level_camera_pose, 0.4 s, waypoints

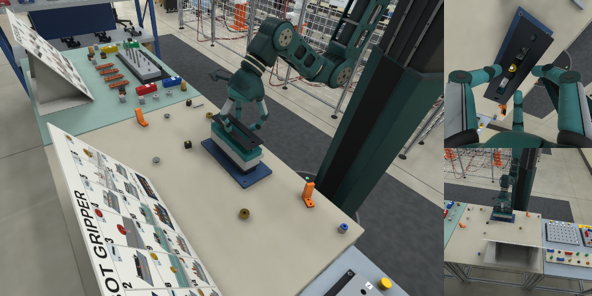R 67 419 555, -3 100 -1, 81 3 58, 58, tips 0 -41 150, 31 18 149, -31 18 149. Base. Camera 551, 2 68 73, 100 -4 0
R517605389497600499581503558058t500500500i500500500m500500500 B500500500

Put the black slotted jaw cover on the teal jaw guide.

R517606389497600499581503558043t500510498i500495500m500494499
